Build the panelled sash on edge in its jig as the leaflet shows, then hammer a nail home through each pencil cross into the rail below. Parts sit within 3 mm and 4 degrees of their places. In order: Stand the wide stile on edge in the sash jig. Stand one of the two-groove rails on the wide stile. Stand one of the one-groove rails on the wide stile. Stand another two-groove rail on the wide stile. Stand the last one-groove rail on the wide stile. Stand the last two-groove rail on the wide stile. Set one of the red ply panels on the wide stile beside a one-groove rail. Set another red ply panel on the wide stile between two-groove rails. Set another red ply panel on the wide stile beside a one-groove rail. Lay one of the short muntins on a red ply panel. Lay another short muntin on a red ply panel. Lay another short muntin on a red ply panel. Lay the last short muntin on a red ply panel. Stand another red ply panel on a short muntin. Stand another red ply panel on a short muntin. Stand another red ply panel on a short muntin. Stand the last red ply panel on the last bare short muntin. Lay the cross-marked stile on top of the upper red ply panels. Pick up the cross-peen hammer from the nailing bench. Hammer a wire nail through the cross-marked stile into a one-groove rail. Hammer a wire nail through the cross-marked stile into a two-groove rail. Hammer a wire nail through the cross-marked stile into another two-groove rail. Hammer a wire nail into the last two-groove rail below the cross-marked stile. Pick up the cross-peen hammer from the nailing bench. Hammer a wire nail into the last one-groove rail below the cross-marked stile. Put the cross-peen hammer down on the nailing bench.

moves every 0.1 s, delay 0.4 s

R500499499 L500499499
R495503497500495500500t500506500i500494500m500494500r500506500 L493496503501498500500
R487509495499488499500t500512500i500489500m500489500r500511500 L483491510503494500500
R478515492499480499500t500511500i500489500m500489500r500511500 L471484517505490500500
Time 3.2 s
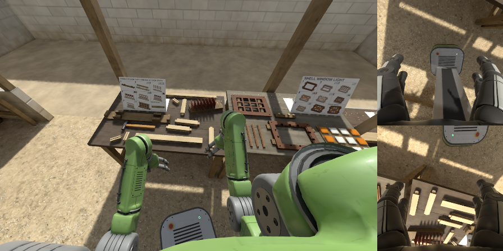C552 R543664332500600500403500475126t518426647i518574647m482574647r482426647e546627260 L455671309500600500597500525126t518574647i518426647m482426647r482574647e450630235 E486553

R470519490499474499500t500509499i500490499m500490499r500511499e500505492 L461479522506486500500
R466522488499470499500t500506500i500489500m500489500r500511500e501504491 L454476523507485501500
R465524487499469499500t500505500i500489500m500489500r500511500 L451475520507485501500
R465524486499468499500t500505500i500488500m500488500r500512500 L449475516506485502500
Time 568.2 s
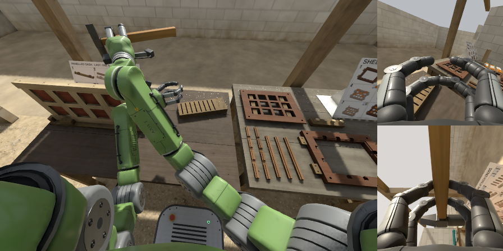C553 R442547379466495594499600505019t518485646i518520646m482518646r482487645e507599280 L486590371584491554551479417027t518525641i518482638m482494631r482505630e449628268 E506553

L441481494504502502500
L440484497504502504500
L439487502505502506500
L440491507505501508500
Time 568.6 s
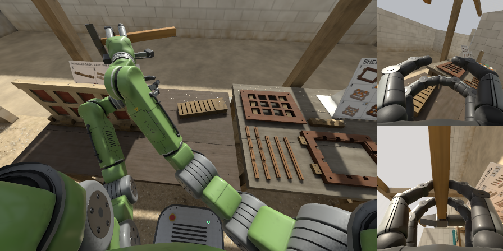C553 R442547379466495594499600505019t518485646i518520646m482518646r482487645e507599280 L463581366586488550547482414034t518528641i518478639m482494630r482505630e441624274 E506553

L442497512505499510500
L450501514504498510500
L473505515503498508500
L496506514502498505500t500503499i500496501
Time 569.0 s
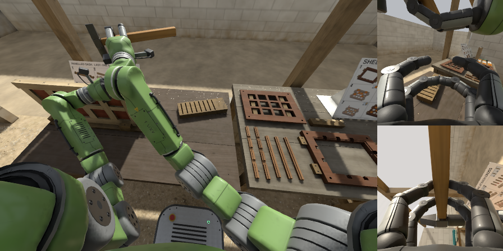C553 R442547379466495594499600505019t518485646i518520646m482518646r482487645e507599280 L438576366588492547547491412035t518528641i518477639m482494630r482505630e426616283 E506553

L506504509
L505501502i500496501
Lt500502499i500496501
Lt500502499i500496501r500499499
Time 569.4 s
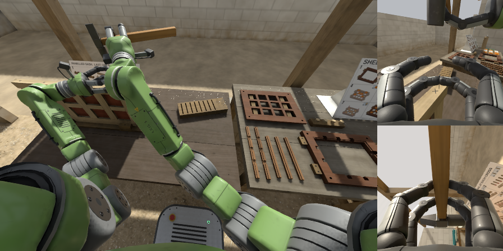C553 R442547379466495594499600505019t518485646i518520646m482518646r482487645e508599280 L426579373587499549549499413036t518529641i518476639m482494630r482505630e418610289 E506553

Lt500502500i500496501
hold
hold
R503497498
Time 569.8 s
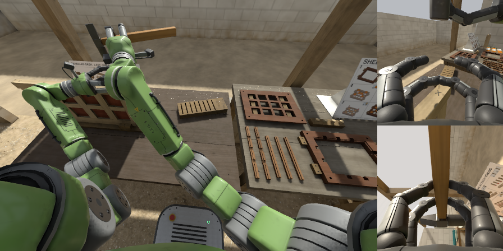C553 R442547379466495594499600505019t518485646i518520646m482518646r482487645e507599280 L426579374587500549549500413045t518532639i518471641m482494630r482505630e418610289 E506553

hold
hold
hold
R499498498498500501500 L500501499
R497498497496501501500 L500503500500501500500
